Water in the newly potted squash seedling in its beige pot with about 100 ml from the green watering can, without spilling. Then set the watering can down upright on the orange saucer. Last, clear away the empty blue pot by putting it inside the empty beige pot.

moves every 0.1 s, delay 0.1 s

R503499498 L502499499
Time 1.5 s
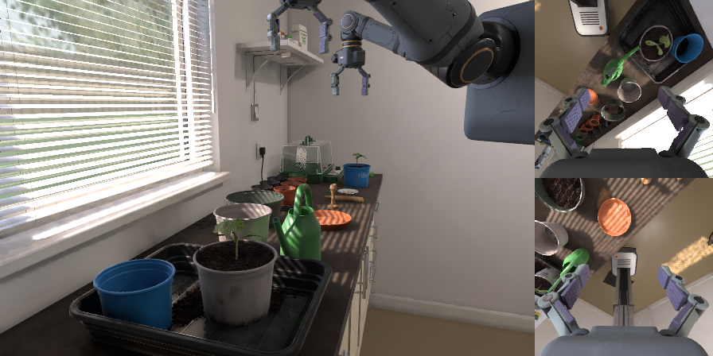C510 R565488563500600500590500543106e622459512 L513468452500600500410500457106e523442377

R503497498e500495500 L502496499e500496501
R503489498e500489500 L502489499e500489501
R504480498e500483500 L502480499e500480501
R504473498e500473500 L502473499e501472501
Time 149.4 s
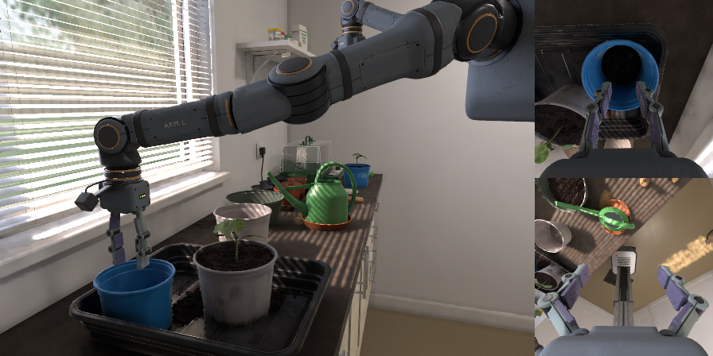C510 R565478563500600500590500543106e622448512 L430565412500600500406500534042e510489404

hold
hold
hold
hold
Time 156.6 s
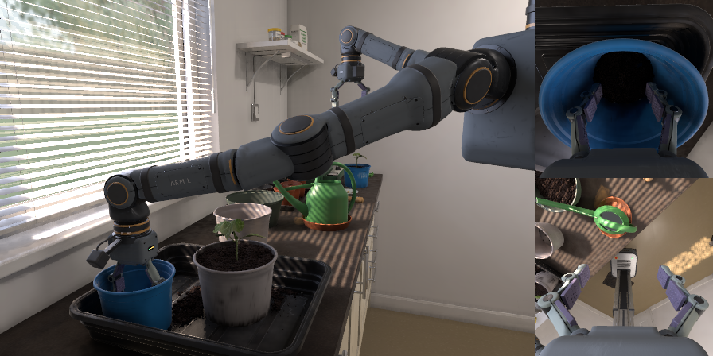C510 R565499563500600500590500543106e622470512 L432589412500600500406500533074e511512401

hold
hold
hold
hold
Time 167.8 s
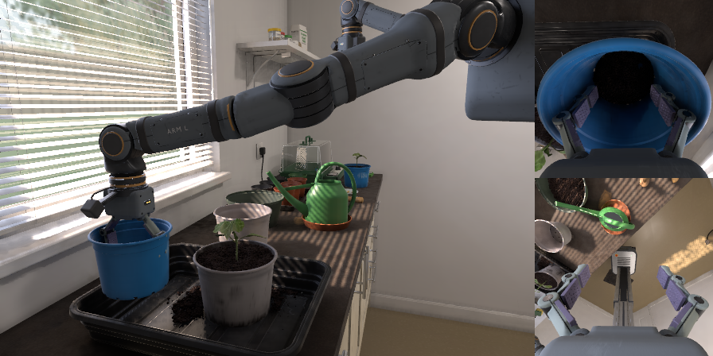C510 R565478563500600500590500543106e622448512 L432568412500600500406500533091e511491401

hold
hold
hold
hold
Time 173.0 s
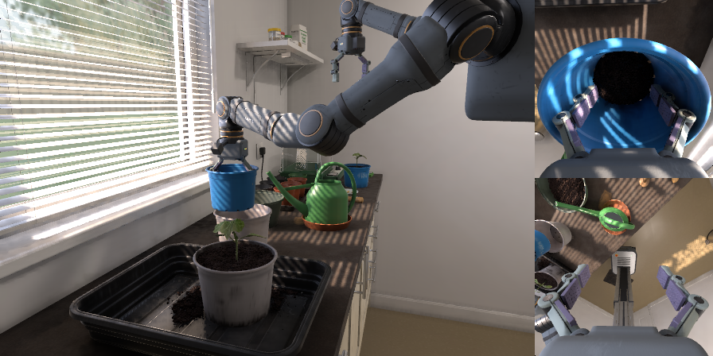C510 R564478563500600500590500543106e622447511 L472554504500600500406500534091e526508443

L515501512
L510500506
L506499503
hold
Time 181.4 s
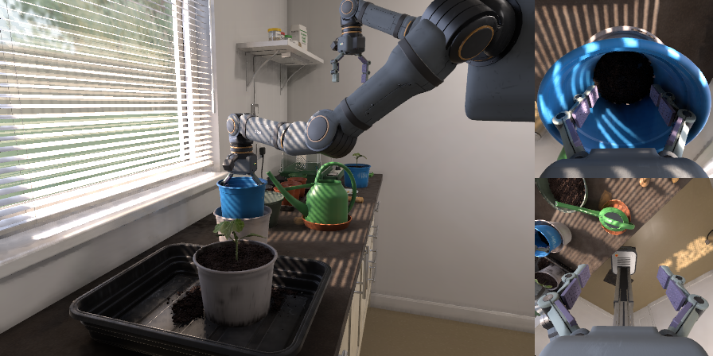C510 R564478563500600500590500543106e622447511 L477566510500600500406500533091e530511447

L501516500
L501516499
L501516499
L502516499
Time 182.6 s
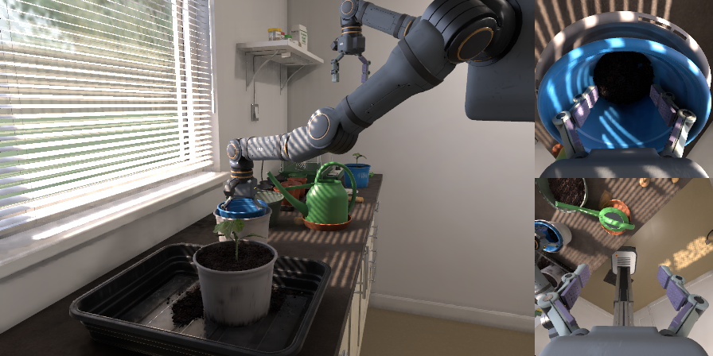C510 R564478563500600500590500543106e622447511 L477584510500600500406500533091e532509452

L502510499
L502507499
L502505499
hold
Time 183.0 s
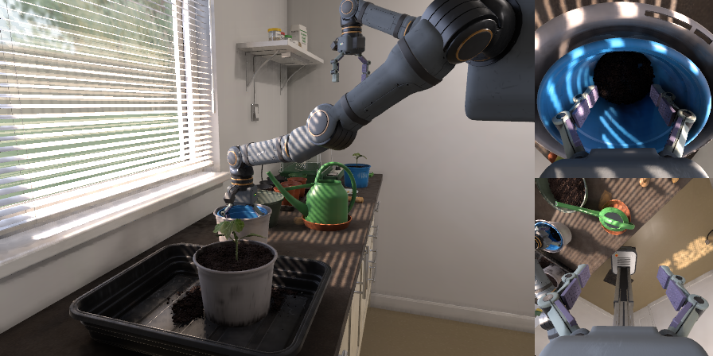C510 R564478563500600500590500543106e622447511 L477589510500600500406500533091e532507454

hold
hold
hold
hold
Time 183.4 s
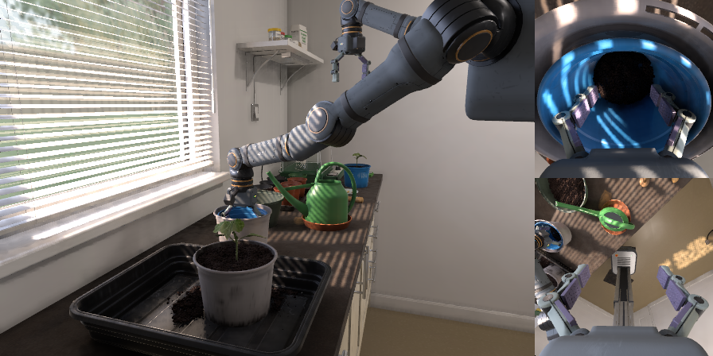C510 R565477563500600500590500543106e622447511 L476590511500600500406500533091e532506455

hold
hold
hold
hold
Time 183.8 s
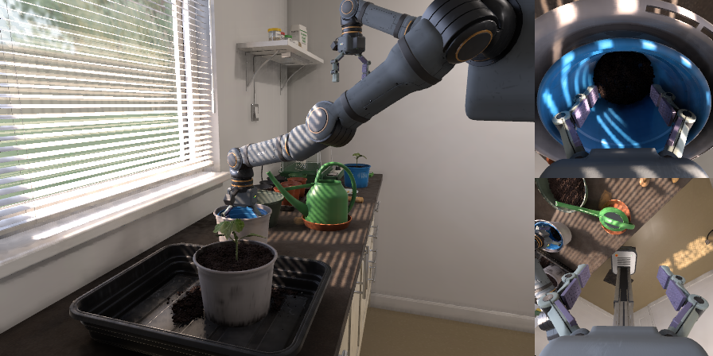C510 R564478563500600500590500543106e622447511 L476590511500600500406500533091e532506455

hold
hold
hold
hold
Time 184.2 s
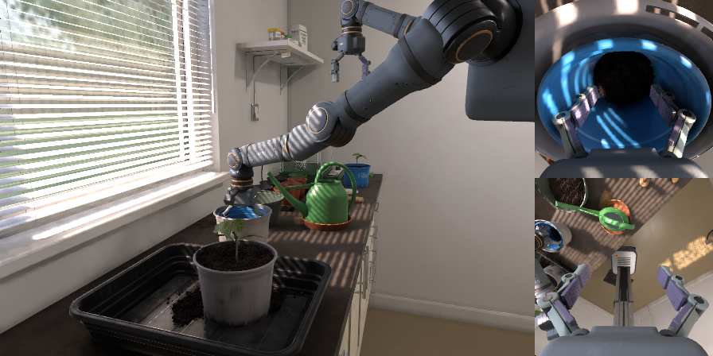C510 R564478563500600500590500543106e622447511 L476590511500600500406500533091e532506455

hold
hold
hold
hold
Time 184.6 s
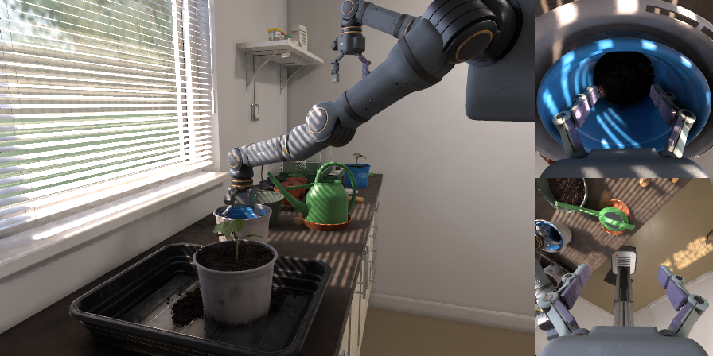C510 R564478563500600500590500543106e622447511 L476590511500600500406500533091e532506455

hold
hold
hold
hold
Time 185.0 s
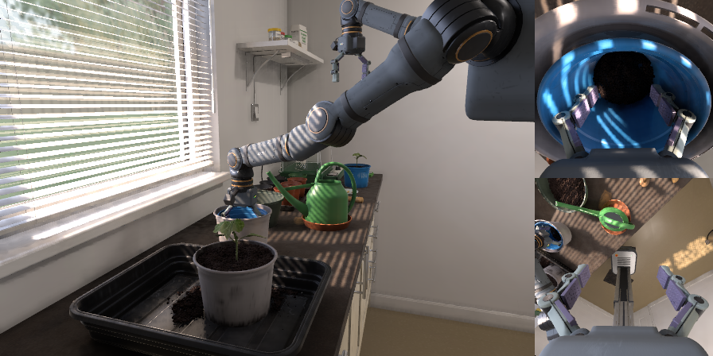C510 R564478563500600500590500543106e622447511 L476590511500600500406500533091e532506455

hold
hold
hold
hold
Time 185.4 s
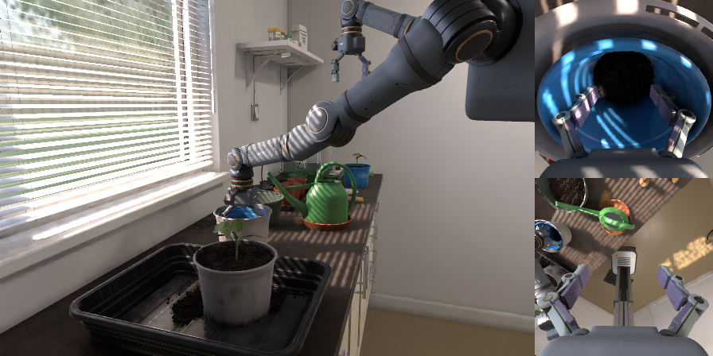C510 R564478563500600500590500543106e622447511 L476590511500600500406500533091e532506455

hold
hold
L503498498500500500490
L503498498500500500490
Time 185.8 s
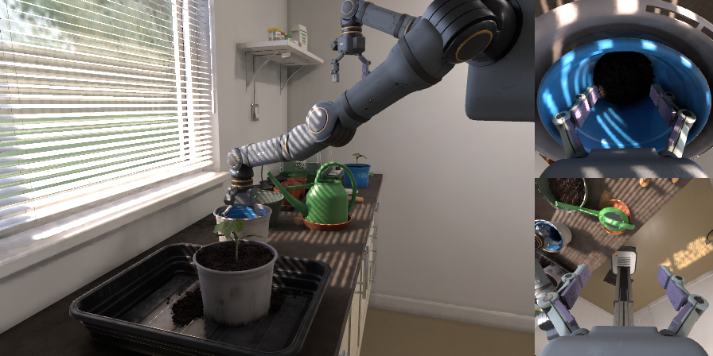C510 R564478563500600500590500543106e622447511 L476590511500600500406500533091e532506455

L503498498500500500490
L503498498500500500490
L502497498501500500484
hold
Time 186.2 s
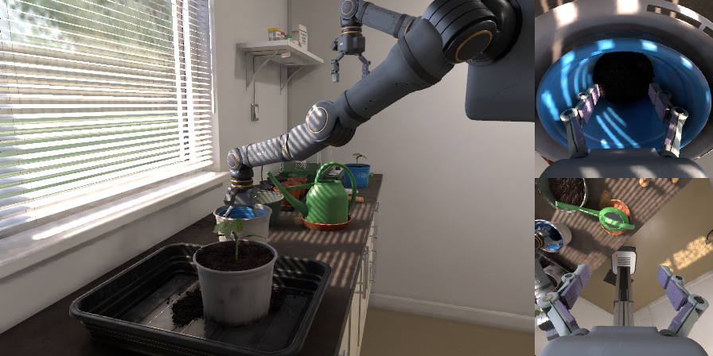C510 R564478563500600500590500543106e622447511 L477590511500600500406500533081e532506455

hold
hold
L503498498
hold
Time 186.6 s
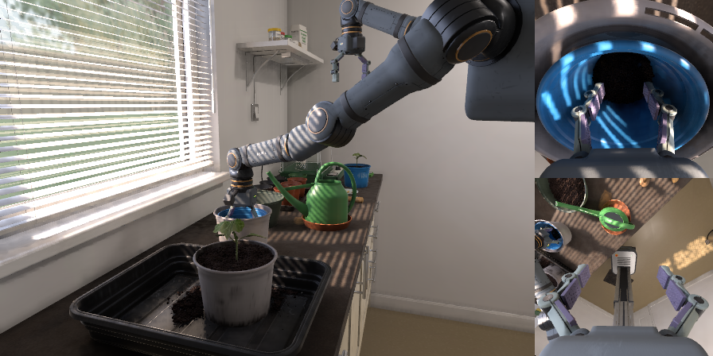C510 R564477563500600500590500543106e622447511 L476590511500600501406500533066e531506455

hold
hold
hold
hold
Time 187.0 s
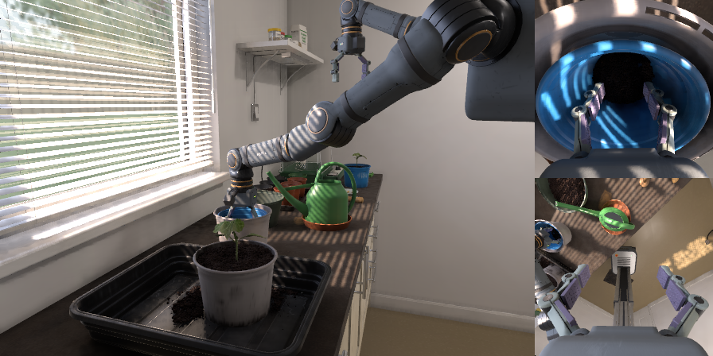C510 R564478563500600500590500543106e622447511 L476590511500600501406500533066e531506455

L504497498
L504497497
hold
hold
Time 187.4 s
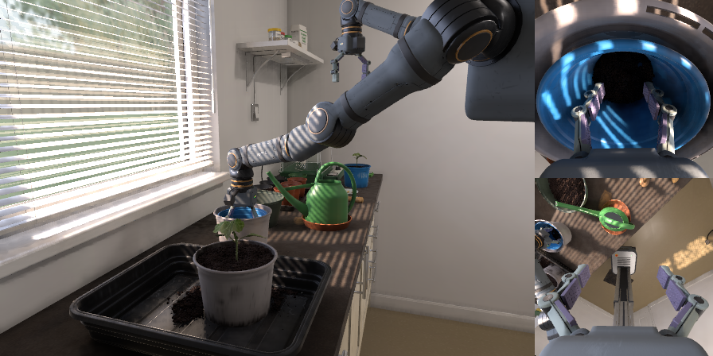C510 R564478563500600500590500543106e622447511 L477590511500600501406500533066e532506455

hold
hold
hold
hold
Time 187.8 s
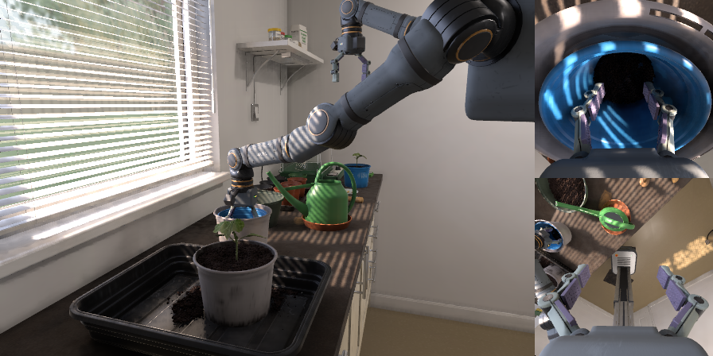C510 R564478563500600500590500543106e622447511 L477590510500600501406500533066e532507454

hold
hold
L502494498499500501500
L502489498
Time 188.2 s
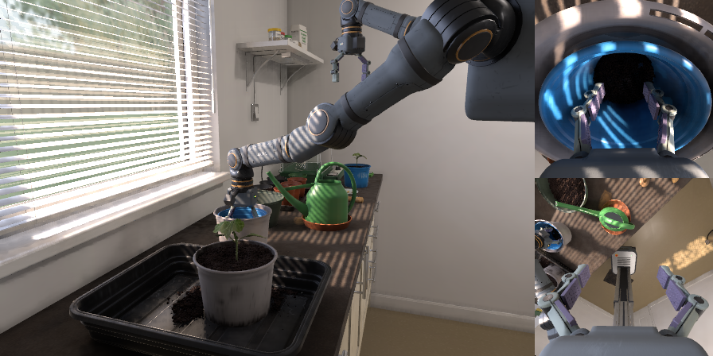C510 R564478563500600500590500543106e622447511 L477590510500600501406500533066e532507454

L502480499
L503472499
L503463498
L504457498
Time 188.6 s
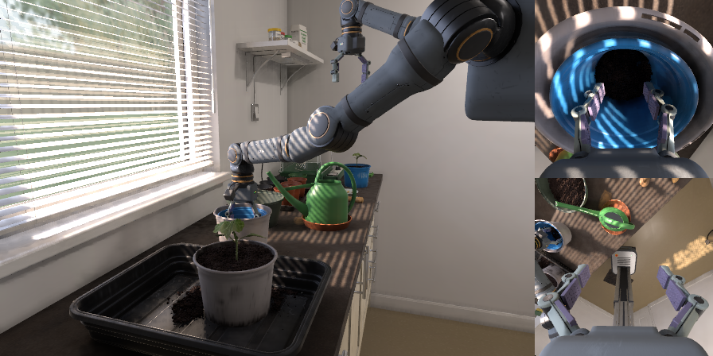C510 R564478563500600500590500543106e622447511 L477585511499600500406499534066e532509452

L503453498
L502452500
L502456499
L501462499
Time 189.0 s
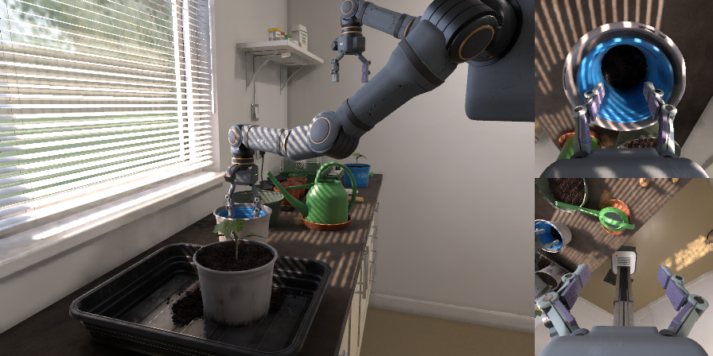C510 R564477563500600500590500543106e622447511 L477572510499600500406499533066e532511448

L502475498
L502486498
hold
hold
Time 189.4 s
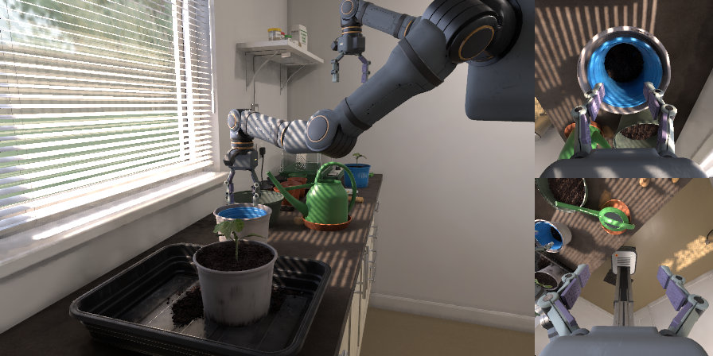C510 R564478563500600500590500543106e622447511 L477562510499600500406499534066e530511447

hold
hold
hold
hold
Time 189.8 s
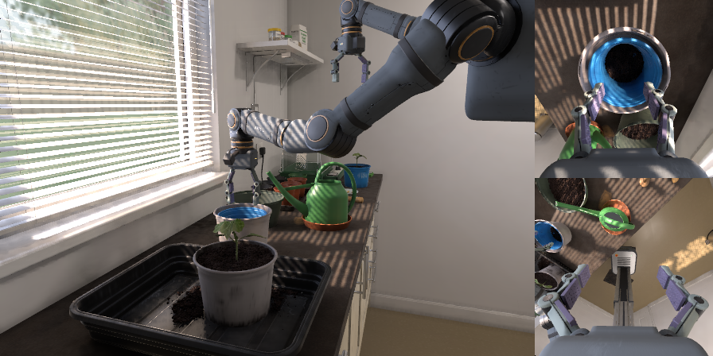C510 R564478563500600500590500543106e622447511 L477562510500600500406500533066e530510447

L501499500
hold
hold
hold
